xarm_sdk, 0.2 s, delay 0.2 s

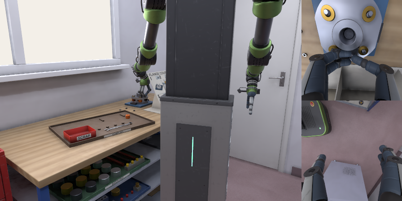R 600 -221 45, 0 0 -100, 100 0 0, 126, tips 0 -75 146, 12 74 147, -12 74 147. L 647 518 69, 0 0 -100, 94 -34 0, 0, tips 0 8 129, 12 -10 131, -12 -8 131. Base. Camera -929 -129 436, 91 35 -23, 35 -94 -1
right.set_servo_cartesian([599.5, -220.7, 45.0, -179.9, 0.0, 90.0])
right.set_gripper_position(850)
right.move_thumb(0.0, -74.9, 145.6)
right.move_index(11.5, 73.6, 146.7)
right.move_middle(-11.5, 73.6, 146.7)
left.set_servo_cartesian([646.8, 517.8, 69.4, -179.9, 0.1, 70.3])
left.set_gripper_position(0)
left.move_thumb(0.0, 8.1, 129.1)
left.move_index(11.5, -9.6, 131.2)
left.move_middle(-11.5, -7.8, 131.2)
base.move(0.0, 0.0, 0.0)

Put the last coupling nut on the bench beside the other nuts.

right.set_servo_cartesian([599.9, -220.6, 44.9, -179.8, 0.0, 90.0])
left.set_servo_cartesian([647.1, 517.6, 73.4, -179.9, 0.2, 70.3])
left.move_thumb(0.0, 3.1, 126.8)
left.move_index(11.5, -5.5, 128.8)
left.move_middle(-11.5, -3.3, 128.7)
base.move(0.1, 0.0, 0.0)
